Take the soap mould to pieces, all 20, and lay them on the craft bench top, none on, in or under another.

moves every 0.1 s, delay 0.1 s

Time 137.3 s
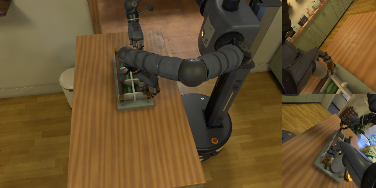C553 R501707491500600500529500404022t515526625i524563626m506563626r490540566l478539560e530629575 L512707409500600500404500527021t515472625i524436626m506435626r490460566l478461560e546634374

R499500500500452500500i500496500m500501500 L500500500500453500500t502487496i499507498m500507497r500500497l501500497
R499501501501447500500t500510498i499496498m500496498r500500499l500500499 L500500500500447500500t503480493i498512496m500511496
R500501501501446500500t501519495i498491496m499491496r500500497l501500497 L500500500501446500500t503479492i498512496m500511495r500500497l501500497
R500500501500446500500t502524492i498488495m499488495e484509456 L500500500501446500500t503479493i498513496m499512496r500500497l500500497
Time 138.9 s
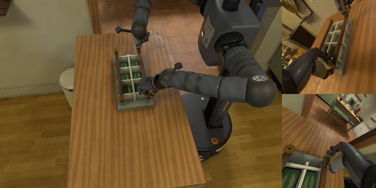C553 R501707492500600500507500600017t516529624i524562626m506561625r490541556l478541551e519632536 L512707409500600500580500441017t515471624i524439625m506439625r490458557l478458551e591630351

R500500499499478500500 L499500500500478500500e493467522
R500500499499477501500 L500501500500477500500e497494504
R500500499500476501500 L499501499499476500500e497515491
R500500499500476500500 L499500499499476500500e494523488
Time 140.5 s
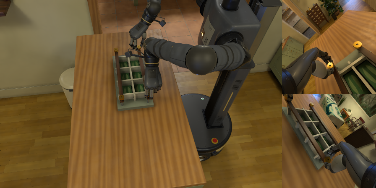C553 R500707491499600501420500440017t515529624i524561626m506561625r490543556l478542551e531633581 L512707409499600500492500600017t515470624i524438625m506438625r490457556l478458551e551622376

Rt500515496i498490497m500491497 L499500499500499499500
Rt501517494m500491496
Rt501519494i498488496m500489496
R501500500500501500500t501511497i499494498m500494498 L499500500500502499500t503487496i498506498m500505498
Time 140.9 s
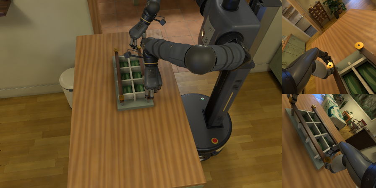C553 R500707491500600500421500439017t514529624i524561626m506562625r490543556l478542551e532634582 L512707409499600500490500600017t515470624i524438625m506438625r490457556l478458551e550622377

R501500499500503500500t500501500i500499500m500499500 L498501500500504499500t500499500i500501500m500501500e499504498
R502500499500510500500t500498500i500501500m500501500 L498501500500510499500t500501500i500499500m500499500e501504496
R502501499500521499500t500497500i500503500m500502500 L499501500500521500500t500502500i500497500m500497500
R501501499500533499500t501496500i499504500m500503500 L499500500500533500500t500503500i500496500m500496500
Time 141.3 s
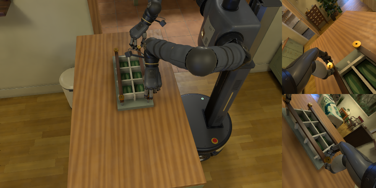C553 R501707491500600500414500448021t513527624i525563626m506564626r490543556l478542551e532633581 L512707409500600501502499600020t515472624i524437626m505436625r490457556l478458551e551623376

R501500499500545500500t501494500i500509499m500507499r500499502l500499501e484487459 L500500500499544500500t500506500i500493500m500494500r500501502l500500501
R500499499501552500500t501497500i499508499m500507499r500498504l500499504 L501500499499551500500r500502504l501502503
R500498499501554500500i500505499m500505499r500499503l500499503 L501500499500554500500t500503500m501497500r500501503l501503504e543519460
R500499499501554501500i500501500m500501500r500499506l501499505 L501500499500554500500r500501506l500501504
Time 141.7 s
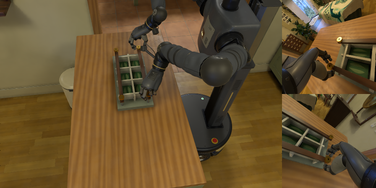C553 R501707491501600500401501515034t515523624i524571625m506571625r490541558l478541553e525629566 L512707409500600500566500575032t515477624i524430625m505430625r490459559l478460553e561624366

R500500500501553501500e490499453 L501500499500552500500l500500503
R500500500500550500500r500500504l500500503 L501500500500549500500l500500502e550524473
R500499500500544500500r500500502l500500502 L500500501500544500500r500500502l501500502e540509485
R500499501501539500500r500500502 L500499501500539500500r500500502e530509490
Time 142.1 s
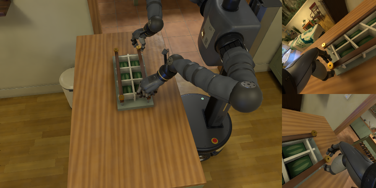C553 R501707491500600499440500580033t515523624i524571625m506571625r490541564l478540558e520629546 L512707409501600500600499508033t515478624i524429625m506430625r490459564l478461557e583635351

R499500501501536500500 L500499500500536500500r500500502l500500502
R499501500500534500500l501500501 L500500499501534500500
R500500500500533500500r500499501 L499500499501533500500l500500501e506505497
R501500500500533500500 L499500500500533501500
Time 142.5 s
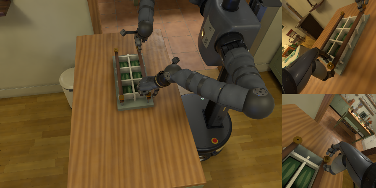C553 R501707491500600500491500600033t515523624i524571625m506571625r490541565l479540559e519633538 L513707409501600500589499455033t515478624i524429625m506430625r490459566l478461559e593640347

R500500501500533500500 L500500500499534501500
R500501501500534500500l500499500 L500500500500535500500
R500501500499535500500e498506501 L500500500500536500500
R499500501499539500500 L500501500500540500500
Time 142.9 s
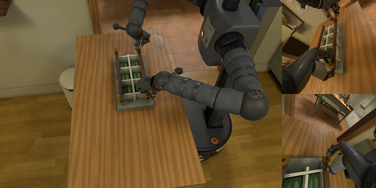C553 R501707491499600500542500591033t515523624i524571625m506571625r490540566l479539559e517636536 L512707409500600500555500416033t515478624i524429625m506430625r490459566l478461559e590642347

R499500501500544500500 L500500500500545500500
R499501501500548500500 L500499501500549500500
R500501501499551500500 L500500501500552500500
R500500501499553500500e502500530 L500500501500554500500
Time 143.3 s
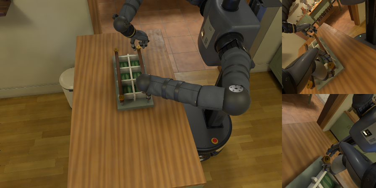C553 R501707491499600501591500542033t515523624i524571625m506571625r490540566l479539559e516640541 L512707409500600499487499401033t515478624i524429625m506430625r490459566l478461559e576641351

R500500501499554500500 L500500501500554500500
R501499501499554500500 L500500501500554500500
R501499501499554500500 L500500500499554500500
R500499501500553500500e518487542 L500500500499554500500
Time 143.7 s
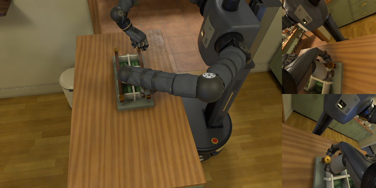C553 R501707491500600501592500461033t515523624i524571625m506571625r490540566l479539559e518639556 L512707409499600501418500443033t515478624i524429625m506430625r490459566l478461559e558638361

R501500501500553500500 L500500500499554500500e475488528
R501500500499554501500 L500500499499554500500e482483526
R501499500499553502500 L501499499499553501500
R502499501499537501500 L501500499499537501500
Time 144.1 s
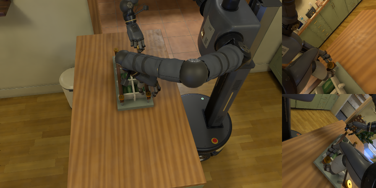C553 R500708491501600501533501406033t515523624i524571625m506571625r490540566l479539559e527632573 L512707409500600501402500521033t515478624i524429625m506430625r490459566l478461559e546634373

R502499500499515501500 L500500498499515500500
L499500498499503500500
hold
hold
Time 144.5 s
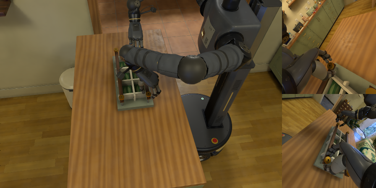C553 R501707491500600500510500401033t515523624i524571625m506571625r490540566l479539559e532625576 L512707409500600500410500544033t515478624i524429625m506430625r490459566l478461559e545632376

hold
hold
R501499500 L500500500
hold
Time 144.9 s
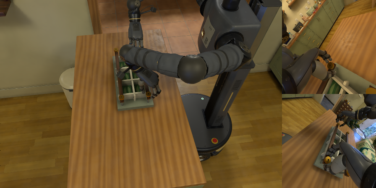C553 R501707491500600500511500401033t515523624i524571625m506571625r490540566l479539559e532625576 L512707409500600500410500544033t515478624i524429625m506430625r490459566l478461559e545632376

hold
hold
Le500505497
Le500510494
Le500513493
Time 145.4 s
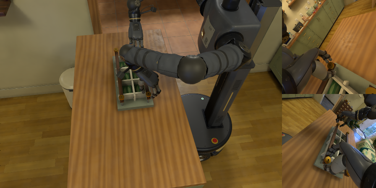C553 R501707491500600500511500401033t515523624i524571625m506571625r490540566l479539559e533625576 L512707409500600500410500544033t515478624i524429625m506430625r490459566l478461559e545633375

Rt500505500i500496500m500495500 Lt500495500i500505500m500505500
R500500500500499500500 L501500500500499500500
R500500500500497500500t500505500i500496500m500495500 L501499501500497500500t500495500i499506500m500505500
R500500500500494500500t500504500i500496500m500495500 L501500501500495500500t500496500i499506500m500505500e501495501
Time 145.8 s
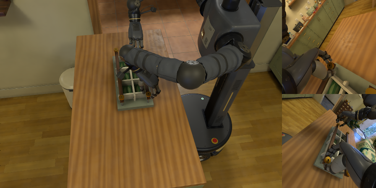C553 R501707491500600500512500401027t515526624i524568625m506568625r490540566l479539559e532625576 L512707409500600500410500543026t515474624i524433626m506433625r490459566l478461559e545636373

R501500500500490500500t500499500i500496500m500495500 L500500500500491500500t500496500i500506500m500505500e502491503
R501500500500484500500i500495500m500495500 L500500500500484500500t500501500i500501500m500505500
R500500500501475500500i499495500m501500500 L500500500500474500500t501497499i500503499m500502499
R500501500501461499500i499495500 L499500499500460500500t502491498i499505498m500503498r500500498l501500499
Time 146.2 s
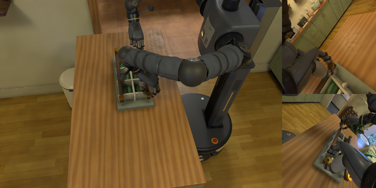C553 R501707491499600500527500404022t515526625i524563625m506563626r490540566l479539559e530629576 L513707409500600500404500529021t514473625i524437626m506437626r490459566l478461559e546634374

R500501500500450499500i500495500m500501499 L499500499500450500500t502489497r500500497l501500497
R499501499500446500500t500504499i500499499m500496499e478515461 L500500500500447501500m500504498
R500501499500446500500t501509498i499497498m500494498r500501498l500501499 L500500500501446501500t502490497i499506498m499505497r500500497l501500497
R501500499501446500500t501514497i498495498m500493498r500500497l501500497 L500499500501446500500t502492498m499505498r500500497
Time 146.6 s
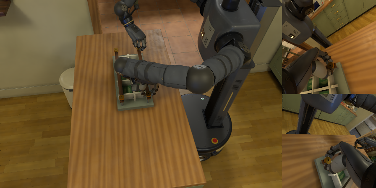C553 R501707491500600500583500444021t515526624i524560626m506564625r490540566l479539559e521637564 L512707409500600499409499460019t515471624i524437626m507437625r490459563l479460557e552636367

R501500499501445500500i499494498r500500497l501501497 L500499500500446500500l500500498
R501499499501445500500r500500497e495499460 L500500500500446501500t501492498m500504499r500500497l500500498
R501499499501446500500t498513497r500500497l501501498 L501500500501446501500l500500498
R501499499501446501500i499494498r500500497l500500498 L501499500501446501500
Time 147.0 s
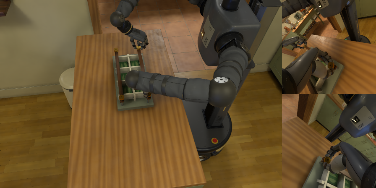C553 R501707491500600499597500524018t517527624i524561625m507561625r490540563l479540556e516640546 L512707409500600499469499405019t516471624i525437625m506438625r490460560l479460554e569638355

R501499499500447501500r500500497l500500498 L500500500500448500500t501490498r500499498l500499498
R502499499500453500500 L500499501500453500500t502489497i498506498m500504498
R502500499501458500500r500501497l500501498e504489492 L500499501500458500500t502488497i498507498m500505498r500499498
R502500499501462501500 L500500500500463500500r500499499l500499499
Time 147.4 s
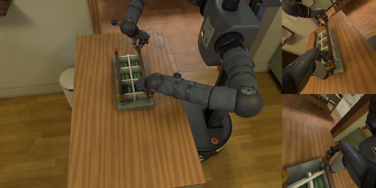C553 R501707492500600500552500585018t517528624i524561625m507561625r490540559l479540554e516638538 L512707409500600499545499411019t515471624i524438625m506438625r490459558l478460552e587640348

R502499499500468501500 L500500500500468501500t502487497m500504499
R501500499499471500500t496511497i498492498r500501499l500501498 L500500501500471500500r499499499
R501500500500472500500 L500500500500472500500t501491498i499504499m500502500r499499499e499472512
R501500500500471500500 L501500500500471500500t502489497i499504499m500502499e498491504
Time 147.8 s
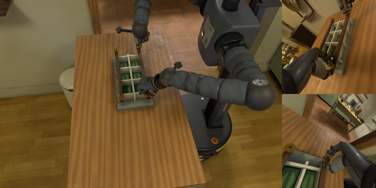C553 R501707492500600500503500600018t517529624i524562626m507561625r490541557l478541552e518635538 L512707409500600500583500444019t514472624i524438625m506439625r490458556l478459551e592631351

R502500499500469500500r499501499 L501500500500470500500t503487497i499505499m500503499e495509497
R502500499500469501500 L500500499500469500500t504486496m500505498e490517495
R502500499499466500500 L499500499499466500500i499506498e481513498
R502500500499459500500 L499500500499459500500e467505505
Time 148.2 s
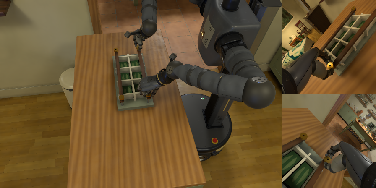C553 R501707492500600501459499591018t515529624i524562626m507562625r490542556l478542551e519632542 L512707409500600501599500485019t514471624i524438625m506438625r490457556l478459551e590632350

R502501500499453500500 L499500500499452499500t503487497m500504498e454493516
R502501500499448500500 L499500500500448499500
R502500500499446499500e513498548 L499500500499446500500
R502500501499445499500m499493497r500501500 L500500500499445500500
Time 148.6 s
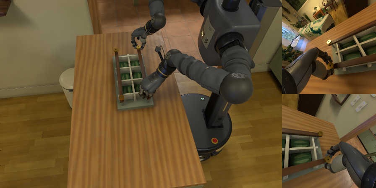C553 R500707491500600501410500544018t514529624i524562626m507563625r489542556l478542551e522630555 L512707409500600501585499552019t515472624i524438625m506438624r490457556l478459551e573629357

R502500500499445500500 L500500500499445499500
R502501500499448500500e519511549 L499500500499448499500e464495533
R502501501499451500500e521503538 L499500500499451499500
R502500500499466500500 L499500500500466499500
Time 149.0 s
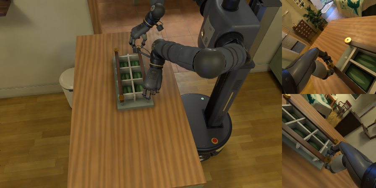C553 R500707491500600501406501465018t514529624i524562626m506562625r490543556l478542551e529633576 L512707409499600500521500598019t514472624i523438625m506438625r490457556l478459551e555622373

R502500501499486500500 L499500501500486499500
hold
hold
R501501501499502499500t500506498i499494498m500496498 L499500501500502499500t503491498i499503499m500503499
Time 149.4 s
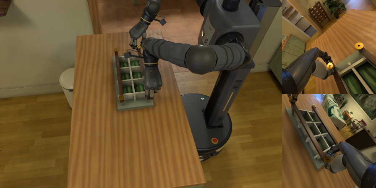C553 R501707491499600501421500438018t514529624i524562626m506562625r490543556l478542551e532633582 L512707409499600500490500600019t514472624i523438625m506438625r490457556l478459551e550622377

R501501501499506499500t500501500i500499500m500499500 L499500501500506499500t501498500i500501500m500501500
R501500500500516500500t500499500i500501500m500501500 L500500500500516499500t500501500i500499500m500499500
R502500500500528500500t500498500i500502500m500502500 L500501500500528499500t500503500i500498500m500498500
R502501500500541499500t500497500i499503500m500503500e486488466 L500501500500540499500t500503500i500496500m500496500e520503479
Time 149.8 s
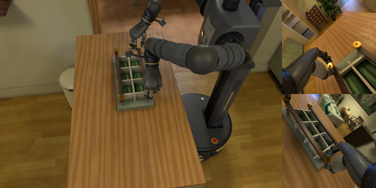C553 R501707491500600500414500449020t514528624i524563626m506564626r490543556l478542551e531633580 L512707409499600500503500600021t514473625i523438625m506437625r490457556l478459551e552622376

R501501499500550500500t500495500i499506500m500505500r500500501l500500501 L500500500500549500500t500505500i500494500m500494500r500500501l500500501
R501499498500553501500i499507499m500506500r500498503l500499504 L501500500500553500500t501503500i500494500r500500503l500500503
R501499498501554500500t501497500i500505499r500497504l500499503e486493447 L501500500500554500500r500501503l500501503e546524459
R500500499501554500500t501499500i500502500m501502500r500497504l501498505 L501500500500554500500r500502507l501502505
